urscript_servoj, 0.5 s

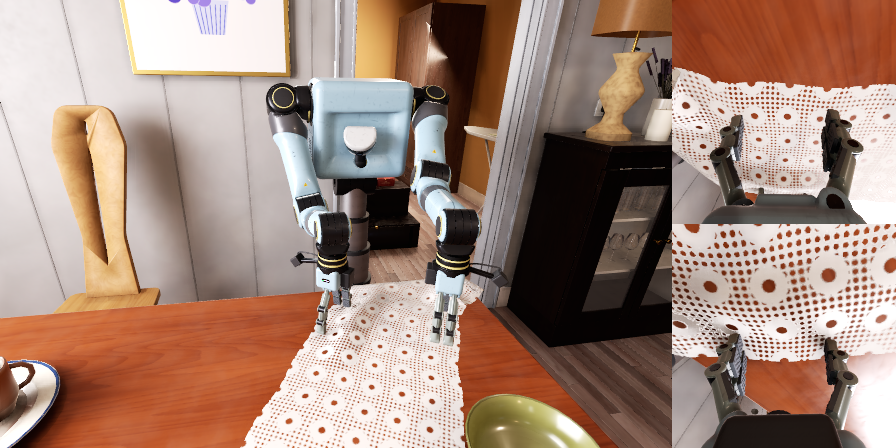R joints 29 -11 83 -10 -110 -54, 517 -160 5, -1 1 -100, 82 -57 -2, 94. L joints 57 -17 39 -10 -94 -104, 623 61 41, 0 0 -100, 89 -46 0, 94. Torso joints 407. Camera 1190 -276 527, -91 16 -38, 17 99 2
servoj([0.5114, -0.1904, 1.4418, -0.1678, -1.9128, -0.9351]) # right
rq_move(25) # right
servoj([0.9862, -0.3021, 0.6876, -0.1812, -1.6440, -1.8187]) # left
rq_move(25) # left
set_torso([0.407])

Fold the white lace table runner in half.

servoj([0.4903, -0.1677, 1.4715, -0.1460, -1.9275, -0.9421]) # right
servoj([0.9889, -0.3018, 0.6824, -0.1805, -1.6420, -1.8179]) # left
